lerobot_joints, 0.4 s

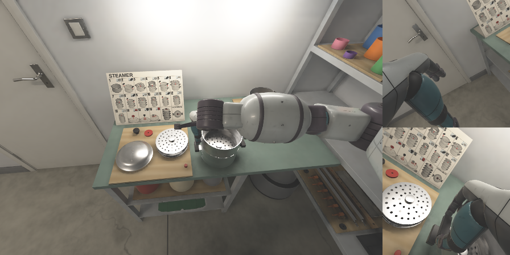R joints 88 47 -85 126 34 -84 82, 620 -96 158, 0 0 -100, 100 -4 0, 29, tips 21 24 153, 22 90 155, 9 56 78. L joints -41 70 65 111 80 -59 3, 498 665 263, 0 0 -100, -100 0 0, 119, tips 21 14 152, 30 -130 154, 6 -130 154. Torso joints 497. Base. Head -8 47. Camera 184 -11 684, 68 -9 -73, -14 -99 0
{"right_j1.pos": 88.3, "right_j2.pos": 47.1, "right_j3.pos": -84.7, "right_j4.pos": 126.0, "right_j5.pos": 34.5, "right_j6.pos": -84.0, "right_j7.pos": 82.3, "right_grip.pos": 24, "right_thumb_x.pos": 21.2, "right_thumb_y.pos": 23.5, "right_thumb_z.pos": 153.3, "right_index_x.pos": 21.9, "right_index_y.pos": 89.5, "right_index_z.pos": 154.6, "right_middle_x.pos": 8.9, "right_middle_y.pos": 56.3, "right_middle_z.pos": 78.4, "left_j1.pos": -40.6, "left_j2.pos": 69.7, "left_j3.pos": 65.2, "left_j4.pos": 111.3, "left_j5.pos": 80.0, "left_j6.pos": -58.7, "left_j7.pos": 3.2, "left_grip.pos": 100, "left_thumb_x.pos": 21.4, "left_thumb_y.pos": 13.5, "left_thumb_z.pos": 151.9, "left_index_x.pos": 29.9, "left_index_y.pos": -129.6, "left_index_z.pos": 153.6, "left_middle_x.pos": 5.8, "left_middle_y.pos": -130.1, "left_middle_z.pos": 154.5, "t1.pos": 497.0, "forward.pos": 0.0, "left.pos": 0.0, "turn_left.pos": 0.0, "pan.pos": -8.0, "tilt.pos": 47.0}

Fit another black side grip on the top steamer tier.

{"right_j1.pos": 87.6, "right_j2.pos": 47.1, "right_j3.pos": -84.9, "right_j4.pos": 125.6, "right_j5.pos": 33.7, "right_j6.pos": -83.6, "right_j7.pos": 82.4, "right_grip.pos": 12, "right_thumb_x.pos": 23.2, "right_thumb_y.pos": 48.3, "right_thumb_z.pos": 148.3, "right_index_x.pos": 25.9, "right_index_y.pos": 65.0, "right_index_z.pos": 148.7, "right_middle_x.pos": 8.9, "right_middle_y.pos": 56.3, "right_middle_z.pos": 78.3, "left_j1.pos": -40.6, "left_j2.pos": 69.7, "left_j3.pos": 65.2, "left_j4.pos": 111.3, "left_j5.pos": 80.0, "left_j6.pos": -58.7, "left_j7.pos": 3.2, "left_grip.pos": 100, "left_thumb_x.pos": 21.4, "left_thumb_y.pos": 13.5, "left_thumb_z.pos": 151.9, "left_index_x.pos": 29.9, "left_index_y.pos": -129.6, "left_index_z.pos": 153.6, "left_middle_x.pos": 5.8, "left_middle_y.pos": -130.1, "left_middle_z.pos": 154.5, "t1.pos": 496.9, "forward.pos": 0.0, "left.pos": 0.1, "turn_left.pos": 0.0, "pan.pos": -8.0, "tilt.pos": 47.0}
